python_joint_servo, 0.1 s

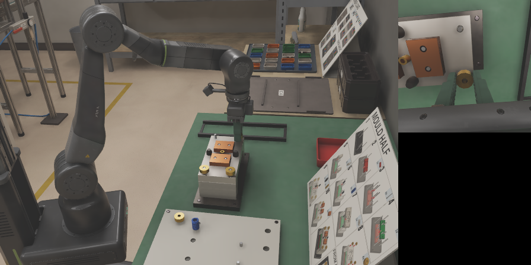R joints -11 28 77 0 75 -149, 556 33 98, 0 0 -100, 33 94 0, 25. Torso joints 354. Camera 349 -964 742, 7 85 -53, 99 -13 -7
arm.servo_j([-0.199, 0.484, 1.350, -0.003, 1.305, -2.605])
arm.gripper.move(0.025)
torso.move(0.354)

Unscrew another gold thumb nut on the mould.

arm.servo_j([-0.197, 0.485, 1.348, -0.002, 1.307, -2.912])
arm.gripper.move(0.040)
